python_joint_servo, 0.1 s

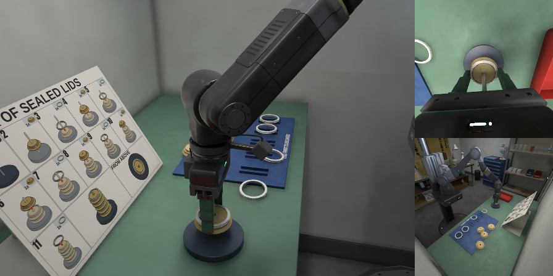R joints -39 60 71 0 48 34, 556 326 826, 1 1 -100, -9 100 1, 62. Torso joints 490. Base. Camera 386 800 1226, 31 -84 -44, -94 -33 -4
arm.servo_j([-0.689, 1.052, 1.243, 0.008, 0.832, 0.595])
arm.gripper.move(0.062)
torso.move(0.490)
base.move(0.000, 0.000, 0.000)

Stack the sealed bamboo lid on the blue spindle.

arm.servo_j([-0.689, 1.061, 1.242, 0.008, 0.824, 0.595])
arm.gripper.move(0.052)
